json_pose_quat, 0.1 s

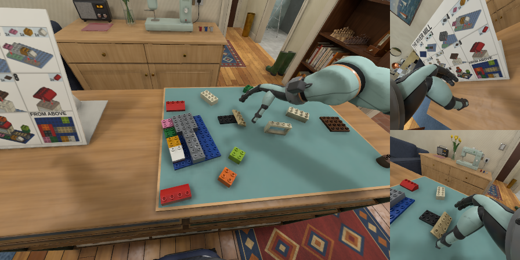R 551 -236 58, -2 50 -86, 100 2 -1, 81, tips 13 -8 104, 17 86 105, 3 88 105. L 437 320 152, 0 0 -100, -77 -64 0, 44, tips 12 -11 104, 18 -67 105, 3 -67 105. Base. Head -9 32. Camera 251 -14 344, 62 -13 -77, -14 -99 5
{"right": {"position": [0.551, -0.236, 0.058], "rotation": [0.188, -0.676, -0.689, -0.181], "gripper": 0.081, "thumb": [0.013, -0.008, 0.104], "index": [0.017, 0.086, 0.105], "middle": [0.003, 0.088, 0.105]}, "left": {"position": [0.437, 0.320, 0.152], "rotation": [0.001, 0.905, -0.425, 0.000], "gripper": 0.044, "thumb": [0.012, -0.011, 0.104], "index": [0.018, -0.067, 0.105], "middle": [0.003, -0.067, 0.105]}, "base": [0.000, 0.000, 0.000], "head": [-0.149, 0.551]}

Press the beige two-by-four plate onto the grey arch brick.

{"right": {"position": [0.551, -0.230, 0.050], "gripper": 0.077, "thumb": [0.013, -0.005, 0.104], "index": [0.017, 0.083, 0.105], "middle": [0.003, 0.083, 0.105]}, "left": {"index": [0.018, -0.068, 0.105]}}
